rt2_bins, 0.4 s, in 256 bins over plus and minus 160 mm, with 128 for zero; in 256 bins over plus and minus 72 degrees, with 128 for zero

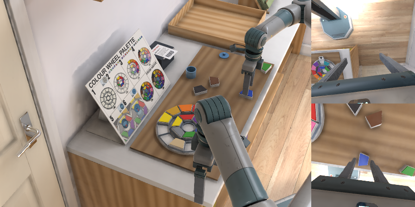R 433 -294 59, 0 0 -100, -6 -100 0, 57. L 404 446 334, 0 0 -100, 0 100 0, 128. Base. Camera 236 1160 1302, 29 -67 -68, -93 -38 -3

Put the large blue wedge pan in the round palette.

0 128 128 127 129 128 128 142 128 128 128 128 128 128 0 128 128 128
